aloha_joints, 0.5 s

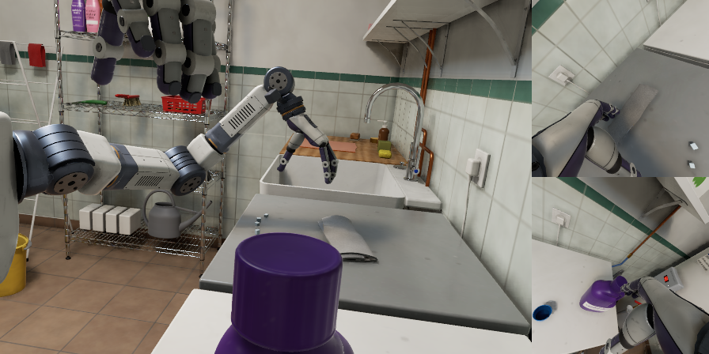R joints 125 0 -73 63 -99 104 -119, 538 72 1220, 0 0 -100, 100 0 0, 96, tips 15 -12 123, 21 106 124, 4 106 125, -13 107 122, -28 104 102. L joints -39 70 92 85 71 -107 -12, 258 719 998, -9 -5 -99, -93 -36 10, 96, tips 15 12 123, 21 -106 124, 4 -106 125, -13 -107 122, -28 -104 102. Torso joints 553. Base. Camera 803 -118 1228, -60 76 -24, 77 63 7
[-0.677, 1.216, 1.611, 1.486, 1.234, -1.864, -0.208, 1.00, 0.015, 0.012, 0.123, 0.021, -0.106, 0.124, 0.004, -0.106, 0.125, -0.013, -0.107, 0.122, -0.028, -0.104, 0.102, 2.189, 0.001, -1.282, 1.092, -1.731, 1.814, -2.075, 1.00, 0.015, -0.012, 0.123, 0.021, 0.106, 0.124, 0.004, 0.106, 0.125, -0.013, 0.107, 0.122, -0.028, 0.104, 0.102, 0.553, 0.000, 0.000, 0.000]

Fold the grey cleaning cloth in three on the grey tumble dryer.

[-0.787, 1.212, 1.776, 1.634, 1.386, -2.009, -0.186, 1.00, 0.015, 0.012, 0.123, 0.021, -0.106, 0.124, 0.004, -0.106, 0.125, -0.013, -0.107, 0.122, -0.028, -0.103, 0.103, 2.187, 0.003, -1.282, 1.096, -1.732, 1.813, -2.072, 1.00, 0.015, -0.012, 0.123, 0.021, 0.106, 0.124, 0.004, 0.106, 0.125, -0.013, 0.107, 0.122, -0.028, 0.104, 0.102, 0.554, 0.000, 0.000, 0.000]
